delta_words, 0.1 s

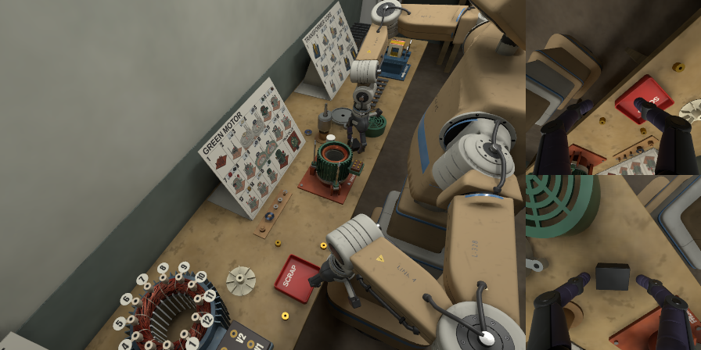R 284 841 861, 0 100 0, 26 0 -96, 68, tips 0 -43 146, 0 42 146. L 110 771 302, -4 98 17, -96 1 -28, 60, tips 0 39 146, 0 -38 146. Base. Camera 862, -7 76 65, 100 9 0

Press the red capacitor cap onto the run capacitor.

R right 1 down 2 away 1 open 1t500500500i500501500 L right 0 close 1t500501500i500500500 B500500500
